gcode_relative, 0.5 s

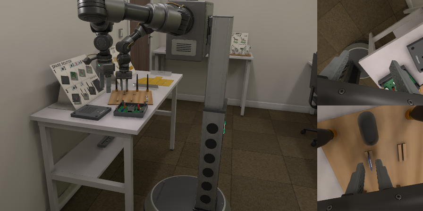R 535 -258 50, 0 0 -100, -94 -34 0, 22. L 370 349 238, 1 0 -100, 70 -71 0, 80. Base. Camera -197 1456 596, 25 -91 -34, -96 -28 2

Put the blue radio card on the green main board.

T1 G91 G1 X0.5 Y-0.1 Z-14.4
